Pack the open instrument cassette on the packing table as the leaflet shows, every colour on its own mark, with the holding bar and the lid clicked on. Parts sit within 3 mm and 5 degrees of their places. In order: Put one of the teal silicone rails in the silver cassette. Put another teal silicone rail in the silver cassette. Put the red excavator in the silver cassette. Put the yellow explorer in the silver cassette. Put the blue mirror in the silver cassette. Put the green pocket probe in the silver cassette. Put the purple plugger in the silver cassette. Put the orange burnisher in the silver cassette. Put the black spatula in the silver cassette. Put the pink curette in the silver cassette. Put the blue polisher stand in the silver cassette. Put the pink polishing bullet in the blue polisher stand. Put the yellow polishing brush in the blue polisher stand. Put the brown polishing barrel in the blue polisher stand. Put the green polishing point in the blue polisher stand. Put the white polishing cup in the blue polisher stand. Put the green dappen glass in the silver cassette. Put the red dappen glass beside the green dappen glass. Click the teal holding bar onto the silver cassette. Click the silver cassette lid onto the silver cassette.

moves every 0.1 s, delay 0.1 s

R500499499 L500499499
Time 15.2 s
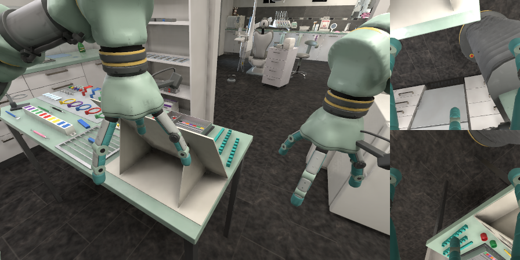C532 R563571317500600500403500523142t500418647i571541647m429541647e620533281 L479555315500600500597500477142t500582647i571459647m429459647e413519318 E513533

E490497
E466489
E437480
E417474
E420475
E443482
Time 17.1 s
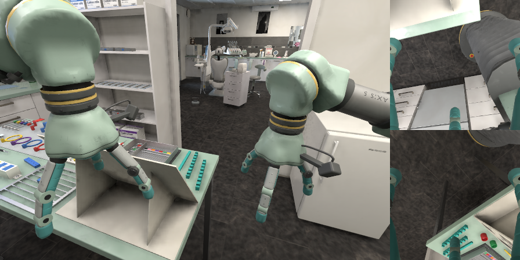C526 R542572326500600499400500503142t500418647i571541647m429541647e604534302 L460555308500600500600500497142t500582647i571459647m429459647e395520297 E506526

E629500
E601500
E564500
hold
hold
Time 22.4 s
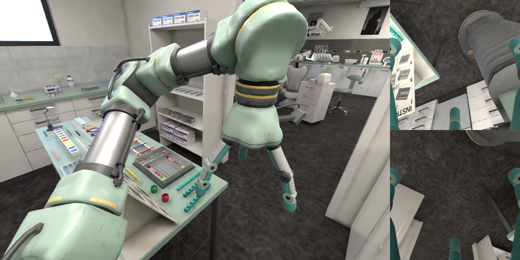C526 R601572276500600500427500568142t500418647i571541647m429541647e632534218 L527555317500600500574500432142t500582647i571459647m429459647e470520351 E543526

B538500500
B541500499
B545500499
B548500499
B550500500
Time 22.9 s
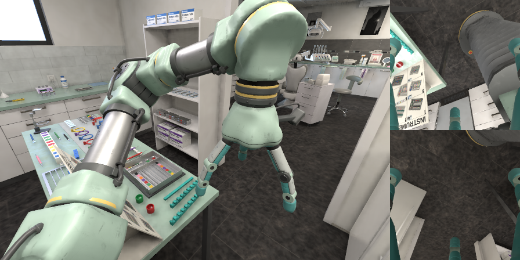C526 R600574277500600500427500569142t500418647i571541647m429541647e630537218 L526558318500600500573500432142t500582647i571459647m429459647e470523353 E543526

B552500499
B554500499
B556500499
B558500499
B559500499
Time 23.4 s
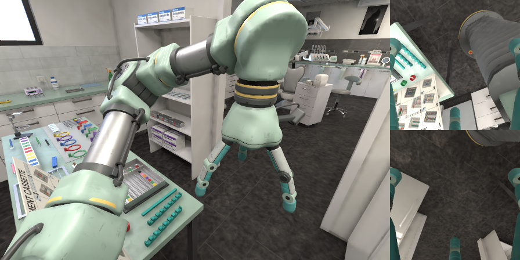C525 R598578274500600500427500568142t500418647i571541647m429541647e629540215 L524561315500600500573500432142t500582647i571459647m429459647e468526350 E543526

B560500499
B561500499
B562500499
B562500499
B562500499
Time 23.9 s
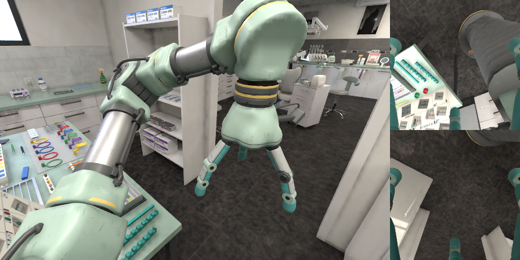C526 R594578271500600500427500568142t500418647i571541647m429541647e628540215 L520562312500600500573500432142t500582647i571459647m429459647e466526349 E543526

B562500499
B561500500
B560500500
B559500499
B557500499
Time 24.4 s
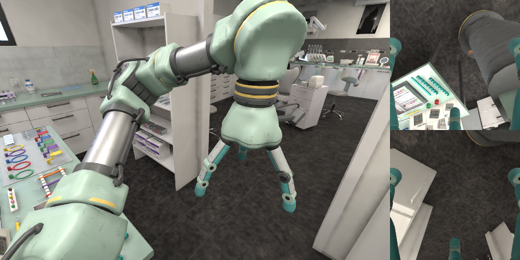C526 R596573276500600500427500569142t500418647i571541647m429541647e626535216 L522557317500600500573500431142t500582647i571459647m429459647e466521352 E543526

B556500499
B554500499
B552500499
B549500499
B547500499
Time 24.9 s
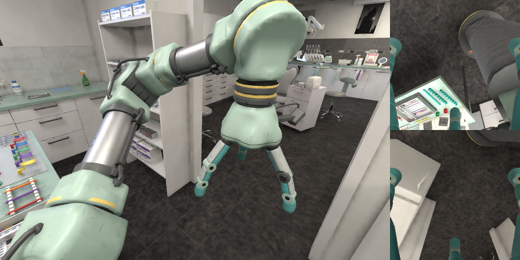C526 R597572275500600500426500568142t500418647i571541647m429541647e630534218 L522556315500600500574500433142t500582647i571459647m429459647e468520351 E543526

B544500499
B541500500
B538500500
B535500500
B531500499
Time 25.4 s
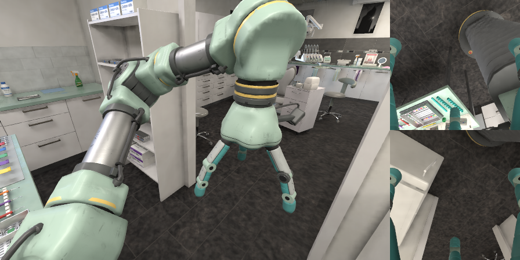C526 R598575276500600500427500568142t500418647i571541647m429541647e629537217 L523558316500600500574500432142t500582647i571459647m429459647e467523350 E543526

B527500499
B523500500
B520500500
B516500500
B512500500
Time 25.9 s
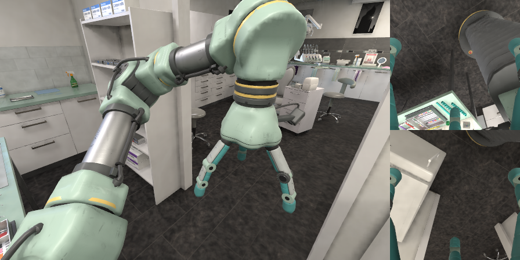C527 R597574272500600500426500567142t500418647i571541647m429541647e629536213 L522557311500600500574500433142t500582647i571459647m429459647e466522346 E543526

B507500500
hold
hold
hold
hold
